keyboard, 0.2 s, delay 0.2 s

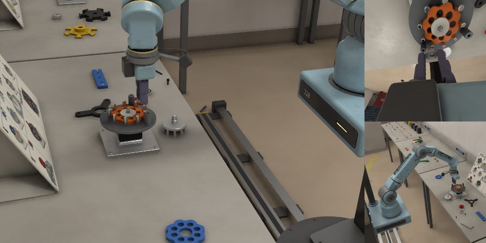R -70 612 1179, 1 100 0, -29 0 96, 22. Base. Camera 743, 1 49 87, 100 -2 0

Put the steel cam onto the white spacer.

> a5 f7 w2 x5
